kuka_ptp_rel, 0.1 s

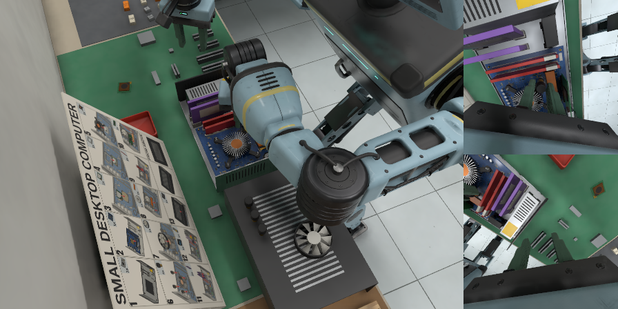R joints 150 63 -102 127 108 -93 18, 401 -278 956, -1 0 -100, 70 -71 -1, 43. L joints 125 2 -92 103 93 -87 157, 377 -75 858, -1 0 -100, -83 56 1, 23. Torso joints 331. Base. Camera 668 400 1641, -24 -45 -86, -87 50 -2

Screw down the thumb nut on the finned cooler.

; hold
